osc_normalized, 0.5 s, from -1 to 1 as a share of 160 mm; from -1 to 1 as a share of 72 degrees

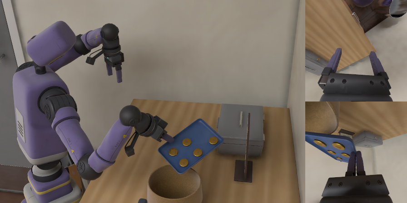R 295 -461 193, 69 -5 -72, 3 100 -3, 2. L 324 -51 247, 0 0 -100, 0 100 0, 68. Camera -287 -1362 950, 44 75 -50, 84 -54 -6

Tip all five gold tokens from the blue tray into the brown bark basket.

[-0.165, -0.122, 0.080, 0.211, -0.279, -0.002, 1.00, 0.000, 0.000, 0.000, 0.000, 0.000, 0.000, -1.00]
